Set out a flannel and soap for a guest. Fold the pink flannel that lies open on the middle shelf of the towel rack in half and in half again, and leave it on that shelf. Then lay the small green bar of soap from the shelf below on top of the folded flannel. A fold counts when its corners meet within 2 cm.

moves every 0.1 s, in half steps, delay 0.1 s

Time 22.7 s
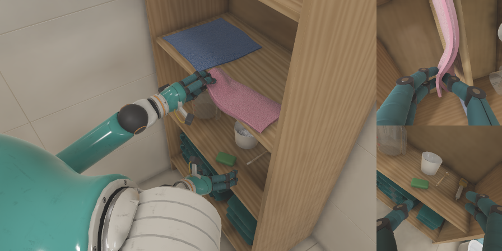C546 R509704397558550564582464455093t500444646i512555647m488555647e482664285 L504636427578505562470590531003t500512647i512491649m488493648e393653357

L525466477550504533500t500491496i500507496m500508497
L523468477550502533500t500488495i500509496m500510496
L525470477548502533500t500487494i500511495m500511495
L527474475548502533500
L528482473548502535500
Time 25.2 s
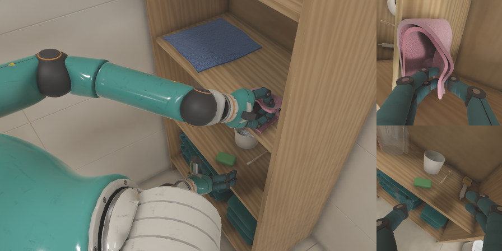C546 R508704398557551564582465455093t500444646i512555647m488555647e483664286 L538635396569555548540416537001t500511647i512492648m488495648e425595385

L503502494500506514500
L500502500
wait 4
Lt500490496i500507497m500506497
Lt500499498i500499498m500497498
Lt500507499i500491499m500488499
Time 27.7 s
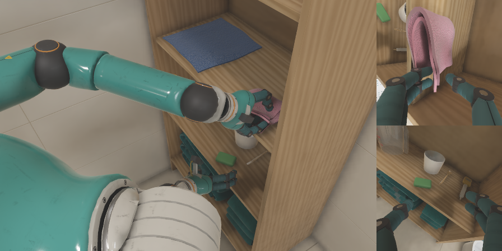C546 R508704398556552564583465455093t500444646i512555647m488555647e483664286 L534636392565561546550421535022t500520646i512480647m488481647e426590386

L460486454495496489500
L455482444494494485500
L454480439494494481500
L468484455496496485500
L486494482
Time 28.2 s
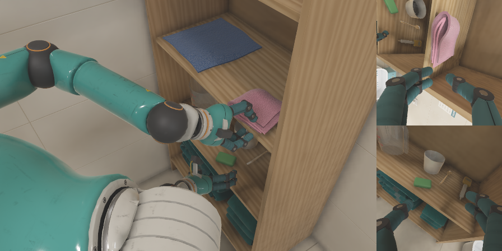C546 R508704398556552564583465455093t500444646i512555647m488555647e483664286 L523632378570555546539417540022t500520646i512480647m488481647e419593390

hold
hold
hold
hold
L508518497504502503500t500506500i500495500m500494500
L515538496507506505500t500514500i500486500m500486500
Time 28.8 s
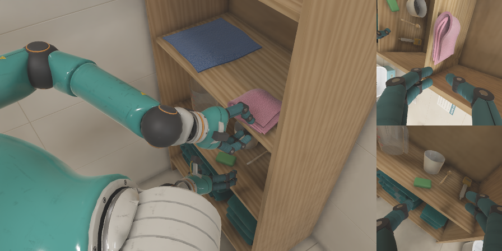C546 R508704398557551564583465455093t500444646i512555647m488555647e483664286 L522632378571554546538417540022t500520646i512480647m488481647e418594391

L517544494507508505500
L517544494507508505500
L517544496509506505500i500497500
L519542496507506505500
L520534505503504504500
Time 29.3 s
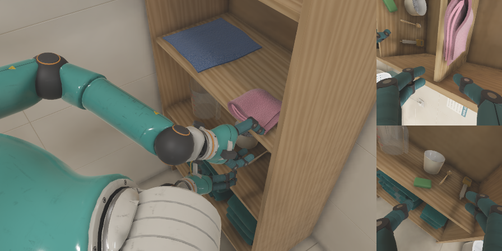C546 R508704398556552564583465455093t500444646i512555647m488555647e483664286 L528645376571554545545416530049t500534646i512467647m488467647e423599386

L523524511
L524520515
L522518515
L510512515
L496504514
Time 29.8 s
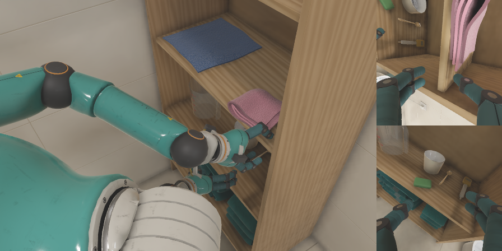C546 R508704398556552564583465455093t500444646i512555647m488555647e483664286 L533651380570555545546416530050t500534646i512467647m488467647e426601383

L490500515
L490500513
L495500509
L498498500
L504494486
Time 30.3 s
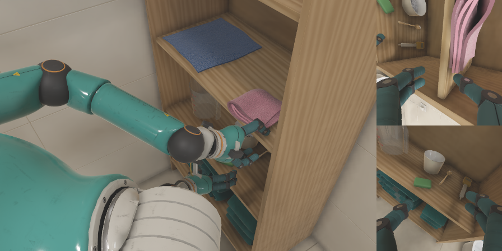C546 R508704398556552564583465455093t500444646i512555647m488555647e483664286 L531651383570555545546416530050t500534646i512467647m488467647e424600385

L503486476
L489470474
L470454480
L462448483
L466452483
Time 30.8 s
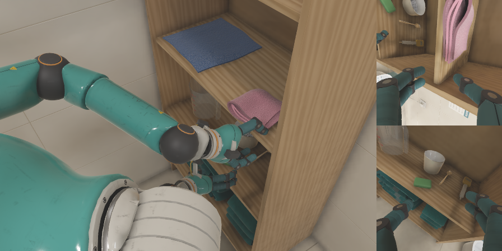C546 R508704398556551564583465455093t500444646i512555647m488555647e483664286 L526641377570555545546416530050t500534646i512467647m488467647e422596387

L479472489
hold
L500500500
hold
R501502504500500502500t500501500i500499500m500499500 L494498501
R508514529498498514500 L462494515500500498500
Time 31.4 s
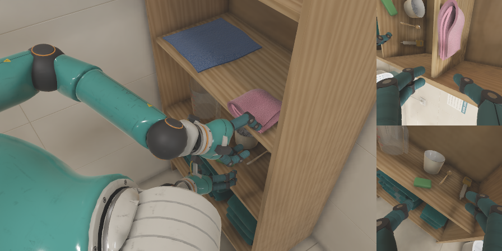C546 R508704398556552564583465455093t500444646i512555647m488555647e483664286 L524638375570555545546416530050t500534646i512467647m488467647e421594389

R515524554494498527500 L427488531499502496500
R518528565492498531500 L421484548
R517528567492498533500e541494574 L430482559498502498500
R519528567490500533500e542490580 L438484568498504498500
R519526567488502531500e537484584 L442484575498504498500
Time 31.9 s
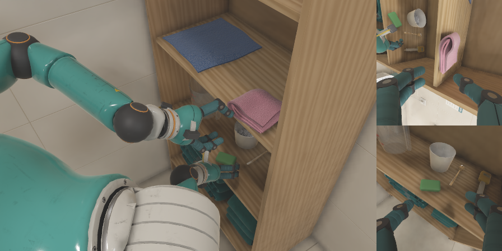C546 R512711413540568562589485458092t500445646i512554647m488554647e491663305 L506634386573553543544415530050t500534646i512467647m488467647e398590401

R519526569486502528500 L439482577498502498500
R516524561487502524500 L442482575498502498500
R511514538492502517500 L443482577498504498500
L443482577498504498500
L442482575498502498500
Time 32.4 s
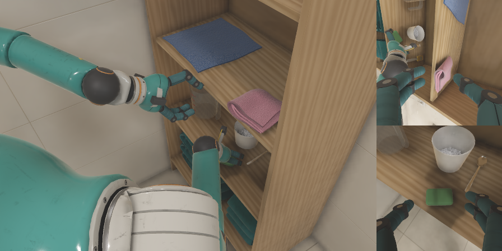C546 R516717428526580554590500457092t500445646i512554647m488554647e497658322 L490629408575552540543415530050t500534646i512467647m488467647e374583406

L442482575498502498500
L441482577498504498500
L446484571
L466490544
L490496515
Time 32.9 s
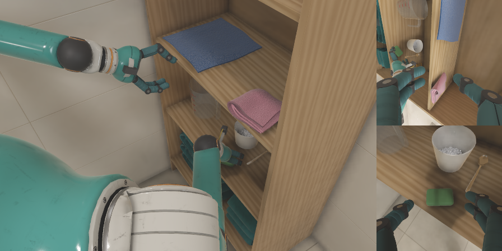C546 R516717427526580554590500457092t500445646i512554647m488554647e497658322 L476624426577551538543415530050t500534646i512467647m488467647e358576405

hold
hold
hold
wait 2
L500502498
hold
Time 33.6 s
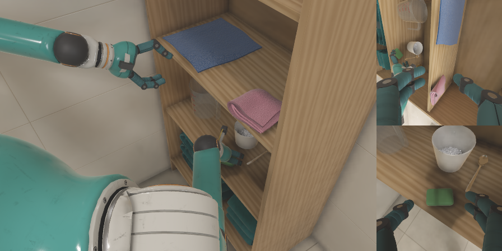C546 R516717427526580554590500457092t500445646i512554647m488554647e497658322 L474624428577552538543415530050t500534646i512467647m488467647e357575404

hold
hold
R506516513494500501500t500501500i500498500m500498500
R513532524489502505500t500505500i500496500m500495500
R515534526489504505500t500501500i500499500m500498500
R511532520491504505500t500505500i500496500m500496500
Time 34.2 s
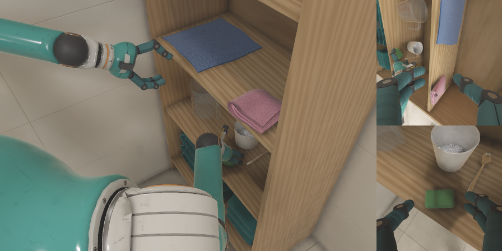C546 R518722431524583549590500456087t500448646i512552647m488551646e498654331 L474624428577552538543415530050t500534646i512467647m488467647e357575404

R506528513t500499500i500501500m500501500
R503524504498500502500i500501500
R502514500i500501500
hold
hold
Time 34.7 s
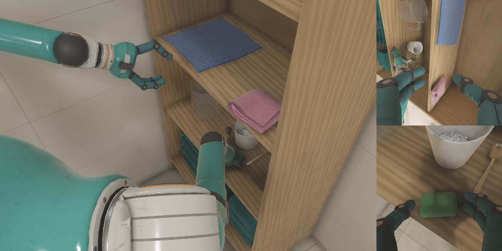C546 R519728433523586546589500455088t500447646i512552647m488552647e498650336 L474624428577552538543415530050t500534646i512467647m488467647e357575404

Rt500505500i500496500m500496500
R498502500t500506500i500495500m500495500
Ri500495500m500495500
R500500500i500495500m500495500
Ri500495500m500495500
Rt500501500i500495500m500495500
Rt500502500i500495500m500495500
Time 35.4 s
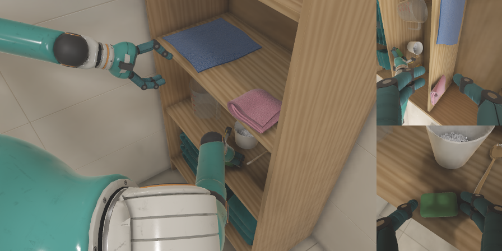C546 R519728433523586546589500455075t500453646i512545647m488545646e498650336 L474624428577552538543415530050t500534646i512467647m488467647e357575404

Rt500503500i500495500m500495500
Rt500504500i500495500m500495500
Rt500505500i500495500m500495500
Rt500499500i500495500m500500501
Rt500501500i500499500m500499500
Rt500506500i500497500m500496500
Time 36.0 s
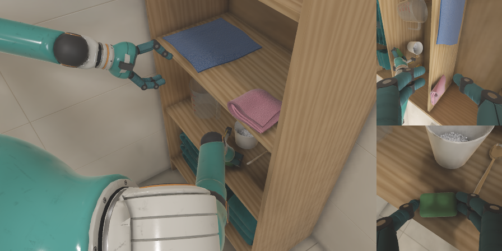C546 R519728433523586546589500455067t500455646i512537647m488540647e498650336 L474624428577552538543415530050t500534646i512467647m488467647e357575404

Rt500512499i500493499m500491499
Rt500516498i500490498m500489498
Rt500514498
Rt500515498i500490499m500487498
Ri500493500m500486498
hold
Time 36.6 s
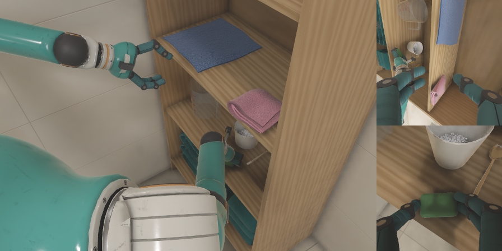C546 R519728433523585546589500455062t500458645i512534646m488539647e498650336 L474624428577552538543415530050t500534646i512467647m488467647e357575404

hold
hold
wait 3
R498500498
R497480494502500498500
R492458487506500497500
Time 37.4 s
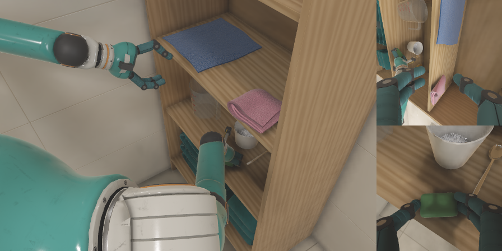C546 R519727432524585546589500455062t500458645i512534646m488539647e498651336 L474624428577552538543415530050t500534646i512467647m488467647e357575404

R477446473511504495500
R462444455513508494500e474538420
R449442443515510492500 L500500500
R446440436515510492500
R444438434515512492500
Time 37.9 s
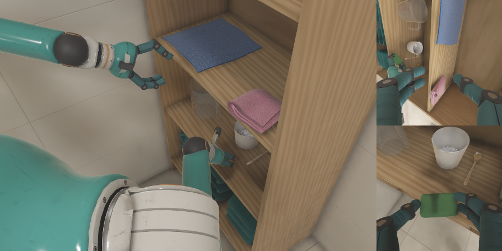C546 R508710419532577555586500449062t500458645i512534646m488539647e489661313 L474624428577552538543415530050t500534646i512467647m488467647e357575404

R448432439515512490500
R461418458513512492500e454506453
R475404478509512493500e464500483
R482398487507512493500e466496501
R482396487507514493500e464492509
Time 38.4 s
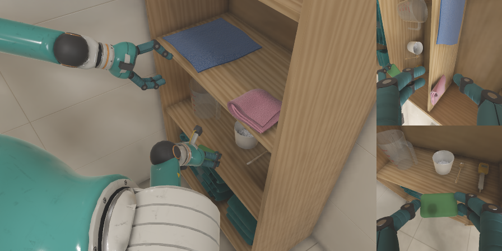C546 R499689409543569558581500441062t500458645i512534646m488539647e478663302 L474624428577552538543415530050t500534646i512467647m488467647e357575404

R482396487509514495500e466492516
R482398487507512495500e465490520
R482396487507512493500e484492530
R483396488507512493500e501492540
R495396493505510493500e499488550
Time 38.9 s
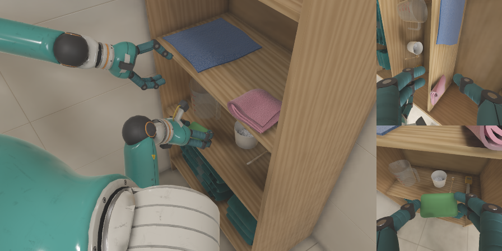C546 R494657405555561557572500431062t500458645i512534646m488539647e471661309 L474624428577552538543415530050t500534646i512467647m488467647e357575404

R504394499505508495500e490482557
R510396501504506497500e490478563
R516398502504504497500e493474568
R528412504500504498500e499472566
R542434504498502502500e496472560
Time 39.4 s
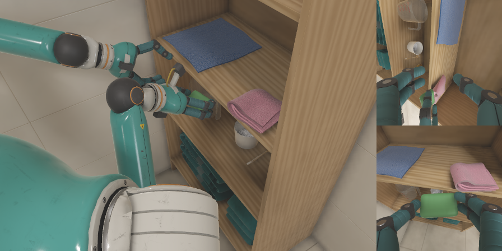C546 R497632405559558556569501427062t500458645i512534646m488539647e469656322 L474624428577552538543415530050t500534646i512467647m488467647e357575404

R564464501493500507500e506478549
R583490499488500513500e526482544
R593500500486500514500e542480546
R595504499484498514500e538478547
R593504498486498514500e524470550
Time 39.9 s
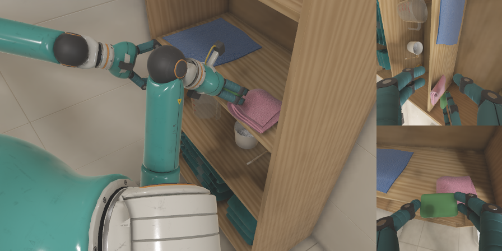C546 R518626405553568550568500427062t500458645i512534646m488539647e474650337 L474624428577552538543415530050t500534646i512467647m488467647e357575404

R587502500488500515500e509462550
R553500499491500509500e502472533
hold
hold
hold
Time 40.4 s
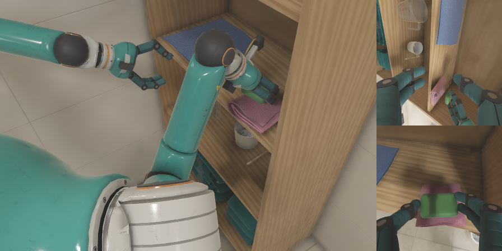C546 R532627405546577544569500428062t500458645i512534646m488539647e477643346 L474624428577552538543415530050t500534646i512467647m488467647e357575404

R510516501495502505500
R520532503490500511500e501494508
R522536503490500511500e492488513
R518532502491500509500e497492510
R510526499493500505500
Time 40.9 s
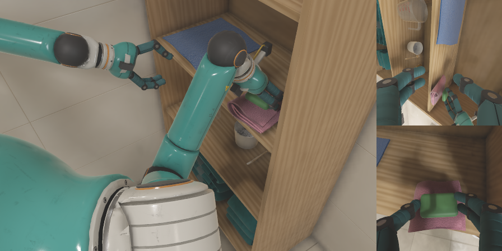C546 R536634405540583538569500428062t500458645i512534646m488539647e477641348 L474624428577552538543415530050t500534646i512467647m488467647e357575404

R504520499
R500512500
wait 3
Rt500507499i500496499m500493499
Rt500500501i500499500m500499500
Rt500498500i500502500m500501500
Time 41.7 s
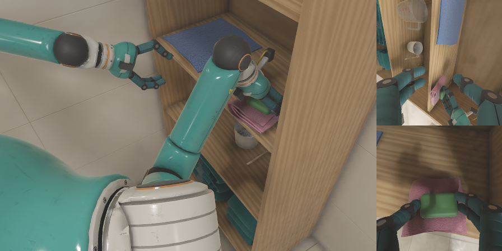C546 R537637405540584538569500428062t500458645i512534646m488540647e477642347 L474624428577552538543415530050t500534646i512467647m488467647e357575404

Rt500497500i500503500m500503500
Rt500497500i500505500m500504500
Rt500493500i500512500m500508500
Rt500493500i500514500m500508500
Rt500495500
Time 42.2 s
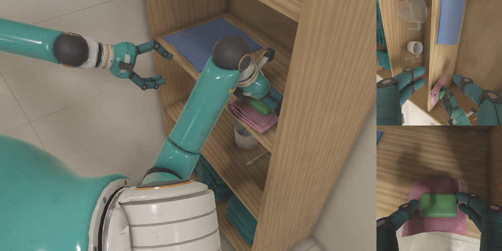C546 R537637405540584538569500428072t500453646i512540647m488545647e477642347 L474624428577552538543415530050t500534646i512467647m488467647e357575404

Rt500498500
hold
hold
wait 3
R498490498502500498500
R495474495507500495500
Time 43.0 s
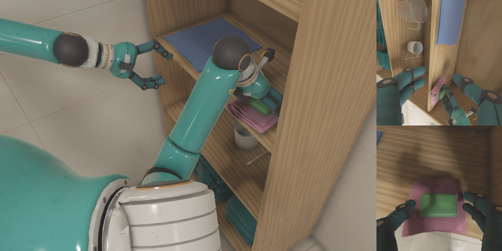C546 R537637405540584538569500428085t500448646i512550646m488550647e477642347 L474624428577552538543415530050t500534646i512467647m488467647e357575404

R491460495509500491500
R489456494509500491500
R469464492510502489500
R435478487512502485500
R409486484514504484500e433526443
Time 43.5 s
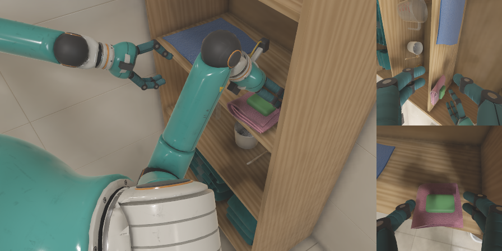C546 R533627403546577544569500427085t500448646i512550646m488550647e473642347 L474624428577552538543415530050t500534646i512467647m488467647e357575404

R401488485516506484500e458534434
R401490485516506484500e489540434
R401492485515504482500e486532438
R423494488510502487500e480518453
R462498495505500495500e487506478
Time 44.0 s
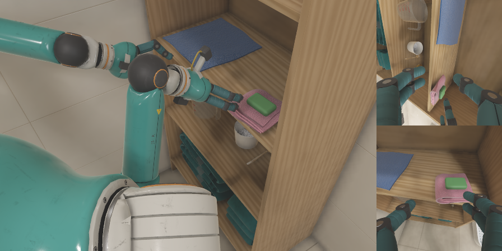C546 R507623399560561552565500424085t500448646i512550646m488550647e463650330 L474624428577552538543415530050t500534646i512467647m488467647e357575404

Re497502496
hold
R500500500
hold
R500500500
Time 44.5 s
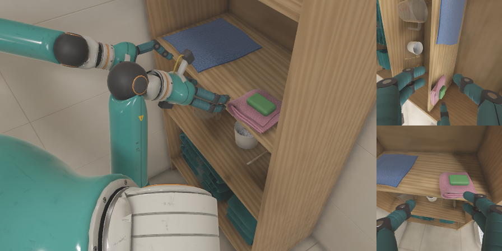C546 R502623399561559553565500424085t500448646i512550646m488550647e461651327 L474624428577552538543415530050t500534646i512467647m488467647e357575404

hold
hold
hold
hold
hold
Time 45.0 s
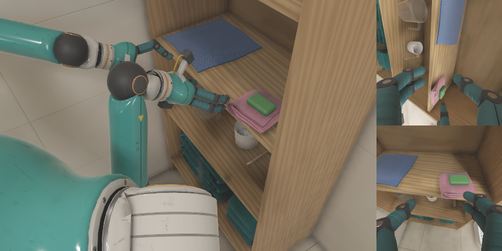C546 R502623399561559553565500424085t500448646i512550646m488550647e461651327 L474624428577552538543415530050t500534646i512467647m488467647e357575404

hold
hold
hold
hold
hold
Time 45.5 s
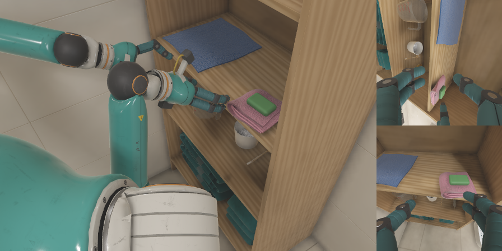C546 R502623399561559553565500424085t500448646i512550646m488550647e461651327 L474624428577552538543415530050t500534646i512467647m488467647e357575404

done
